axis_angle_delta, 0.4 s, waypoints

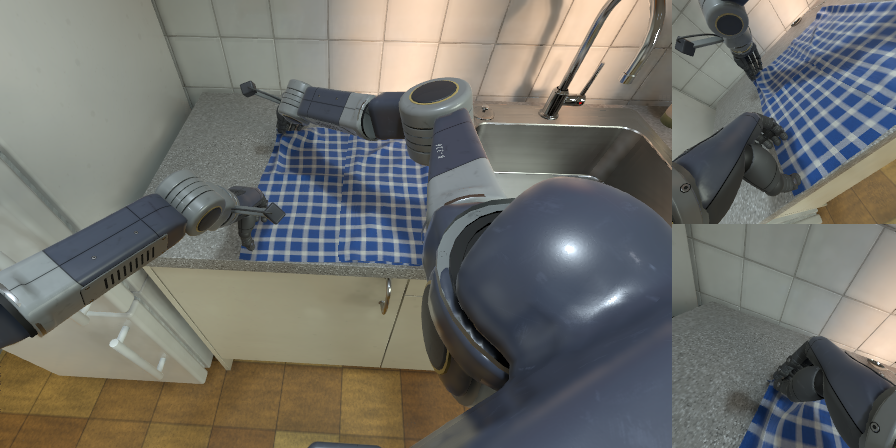R 745 -451 51, 39 10 -92, 64 -74 19, 0, tips 16 40 125, 23 50 126, 3 49 126, -12 47 122, -28 49 109. L 510 -215 40, 1 -2 -100, -64 77 -2, 55, tips 15 -12 125, 21 -83 125, 4 -82 125, -13 -83 122, -27 -84 109. Camera 89 -52 575, 47 -42 -77, -67 -75 0

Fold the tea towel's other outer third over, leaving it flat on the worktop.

right position: -0.1 0.4 -0.2; thumb: 0.1 1.9 -0.7; index: -0.3 -1.1 -0.4; middle: 0.1 -0.6 -0.3; ring: 0.0 0.0 0.0; little: 0.0 0.0 0.0
left position: 0.6 0.6 -0.6; rotation: -0.28 -0.32 0.90 0.8; gripper: 5.6; thumb: 0.0 0.0 0.0; index: 0.0 0.0 0.1; middle: 0.0 0.0 0.0; ring: 0.0 0.0 0.0; little: 0.0 -0.1 0.0
